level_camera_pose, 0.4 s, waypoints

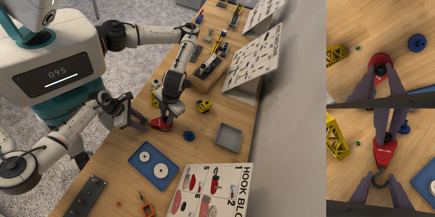R -33 706 378, 60 80 5, 8 0 -100, 42. L 66 666 387, 0 100 1, 68 0 -73, 29. Base. Camera 725, 6 83 56, 100 -8 0
R492676345560580505508500400042 L517667347500600501568500427029 B500500500

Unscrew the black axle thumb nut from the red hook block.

R492676345560580505508500400034 L517666347500600500583500445023
